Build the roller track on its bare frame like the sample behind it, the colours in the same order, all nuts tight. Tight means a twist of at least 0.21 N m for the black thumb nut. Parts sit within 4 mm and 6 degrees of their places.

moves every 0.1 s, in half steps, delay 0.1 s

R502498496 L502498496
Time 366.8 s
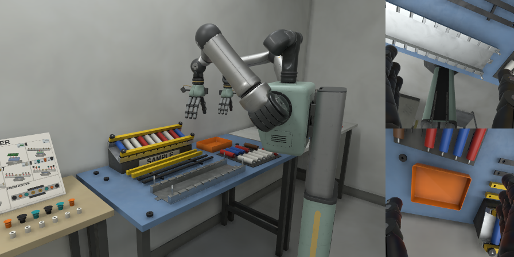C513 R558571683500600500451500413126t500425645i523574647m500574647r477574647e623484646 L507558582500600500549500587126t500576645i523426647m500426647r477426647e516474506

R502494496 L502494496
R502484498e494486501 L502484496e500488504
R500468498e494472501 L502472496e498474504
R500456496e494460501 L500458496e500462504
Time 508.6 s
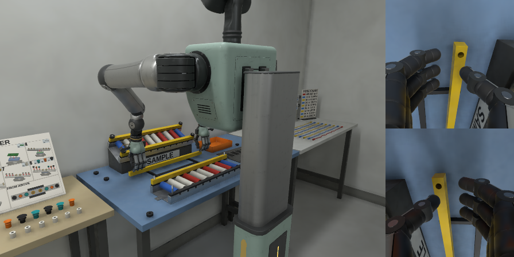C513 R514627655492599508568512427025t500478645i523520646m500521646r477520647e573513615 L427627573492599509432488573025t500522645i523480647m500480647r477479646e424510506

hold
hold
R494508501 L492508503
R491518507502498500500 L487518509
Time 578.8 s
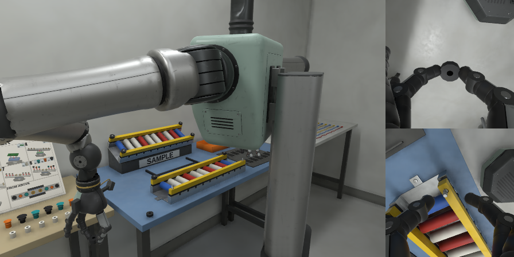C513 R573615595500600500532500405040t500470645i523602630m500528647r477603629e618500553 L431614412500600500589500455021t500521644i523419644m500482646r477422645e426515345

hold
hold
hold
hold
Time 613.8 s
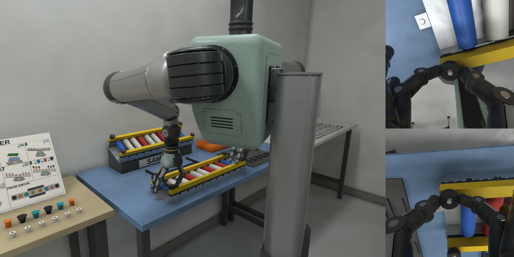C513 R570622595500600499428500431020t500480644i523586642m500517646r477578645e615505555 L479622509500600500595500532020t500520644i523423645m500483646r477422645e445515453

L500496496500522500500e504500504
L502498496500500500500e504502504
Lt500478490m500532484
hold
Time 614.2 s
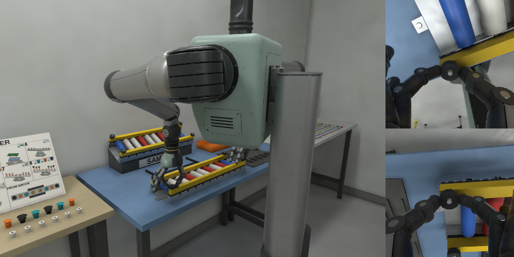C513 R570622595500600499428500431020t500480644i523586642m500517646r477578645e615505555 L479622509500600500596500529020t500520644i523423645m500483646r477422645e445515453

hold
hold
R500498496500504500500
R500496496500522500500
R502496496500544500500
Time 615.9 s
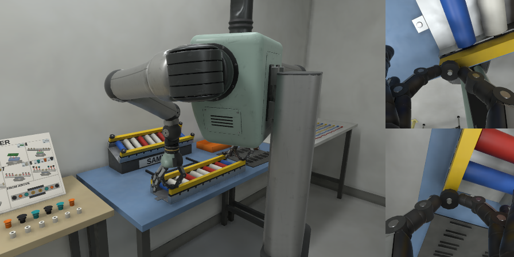C513 R570622595500600499414500551020t500480644i523586642m500518646r477578645e617510553 L479622509500600500596500529020t500520644i523423645m500482646r477422645e446514454

R500496496500540498500
R500496496500528500500
R499496494502522500500
R502498496500494500500 L502498496500500500500
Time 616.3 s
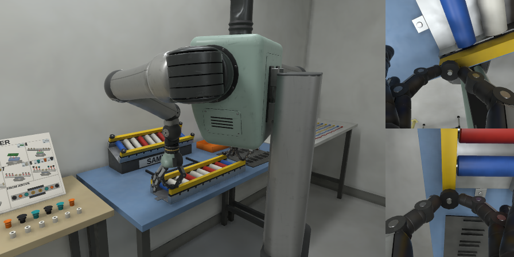C513 R570622595500600500428500569020t500480644i523586642m500518646r477578645e617511553 L479622509500600500596500529020t500520644i523423645m500482646r477422645e446514454

hold
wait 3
R502496496t500512495m500479491 Lt500487495m500520492
Rt500502499m500496499 L500496496t500498499m500504499
R502494496t500499500m500501500 Lt500501500m500499500
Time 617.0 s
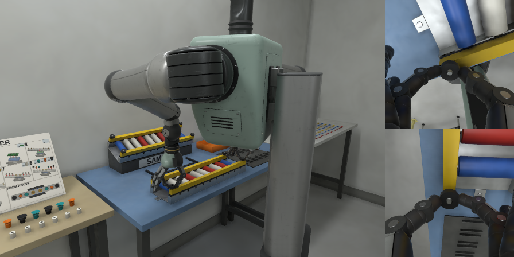C513 R570622595500600499423501564021t500479644i523586642m500518646r477578645e617510553 L479622509500600500596500529021t500520644i523423645m500482646r477422645e446514454

hold
Rt500499500 Lt500500499
Rt500499500m500499500 Lt500501500m500499500
Rt500496500m500502499 Lt500503500m500496500
R500498498t500492500i500507495m500507499r500511494 Lt500508500i500489494m500491500r500489494
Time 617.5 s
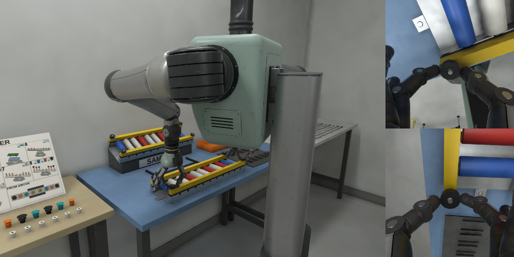C513 R570621595500600499424501564026t500478644i523586642m500521647r477578645e617510553 L479622509500600500596500529025t500523645i523423645m500480646r477422645e446514454

Rt500493501i500512492m500509500r500514492 Lt500509500i500486492m500493500r500483491
Ri500512491m500506501r500517489 Lt500505500i500486492
Ri500509493r500513491 Li500488492r500487491
Ri500507494r500510493 Li500490493r500490492
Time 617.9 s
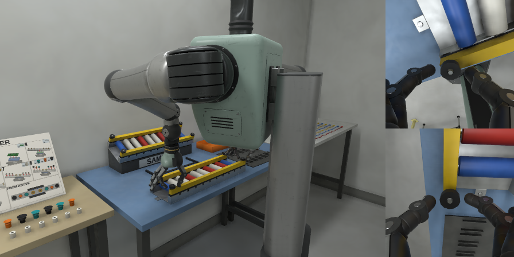C513 R570621595500600499424501565040t500471645i523597634m500528646r477592637e617510553 L479621509500600500596500529040t500530645i523409638m500473646r477407637e446514454

Rm500499500r500507495 Li500492494
Rr500505496 Li500494496
Li500496497r500498498
Rr500502498 Li500497498
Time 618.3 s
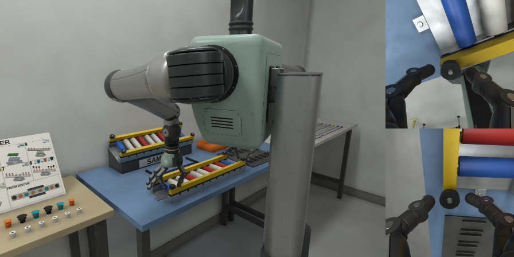C513 R570621595500600499424501565040t500471645i523602630m500528647r477601631e617510553 L479621509500600500596500529040t500530645i523399631m500472646r477399630e446514454

R500486498 L502488496r500499499
R500460498 L504464496i500498498
R500438496e513498487 L512448485
R502430496e511490489 L534450458i500499499
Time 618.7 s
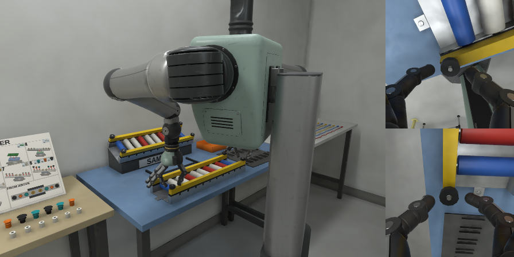C513 R570616595500600499424501564040t500471645i523602629m500528647r477602629e619510551 L479617509500600500596500529040t500530645i523398630m500472646r477398629e444510453

R502442496e506478495 L553462430i500498498
R502468496e498480504 L568470408
R502490498 L570476406
L554482428
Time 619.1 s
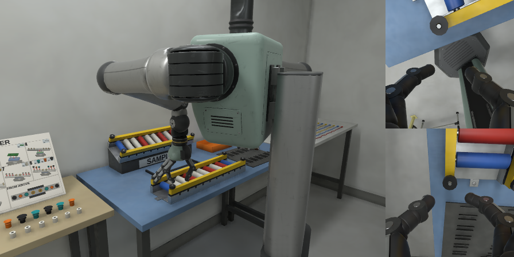C513 R570607595500600499424501565040t500471645i523602629m500528647r477602629e620507550 L492609493500600501596500529040t500530645i523399631m500472646r477397629e441508450

L535488454
L517496476
hold
hold
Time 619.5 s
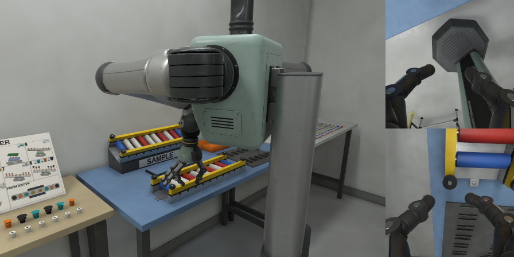C513 R570607595500600499424501565040t500471645i523602629m500528647r477602629e620507550 L498607485499600500596500529040t500530645i523399631m500472646r477397629e441509450

hold
hold
hold
hold
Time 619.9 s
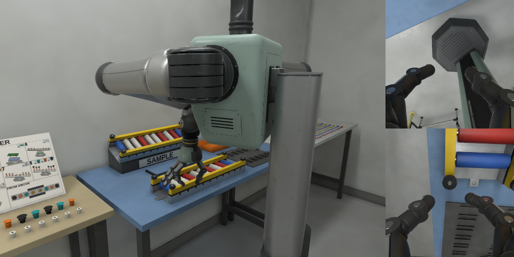C513 R570607595500600499424501564040t500471645i523602629m500528647r477602629e620507550 L498607485500600500596500529040t500530645i523399631m500472646r477397629e441509450

hold
hold
hold
hold
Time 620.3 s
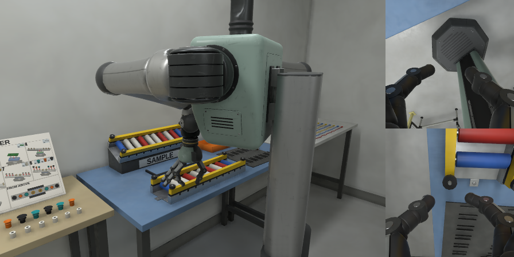C513 R570607595500600499424501565040t500471645i523602629m500528647r477602629e620507550 L498607485500600500596500529040t500530645i523399631m500472646r477397629e441509450

hold
hold
hold
hold
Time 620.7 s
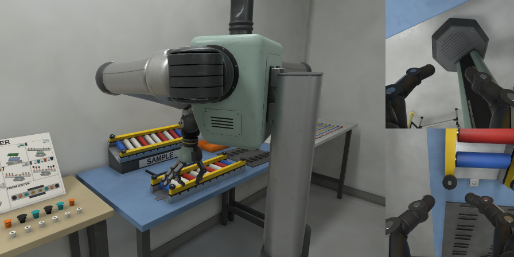C513 R570607595500600499424501565040t500471645i523602629m500528647r477602629e620507550 L498607485500600500596500529040t500530645i523399631m500472646r477397629e441509450

done
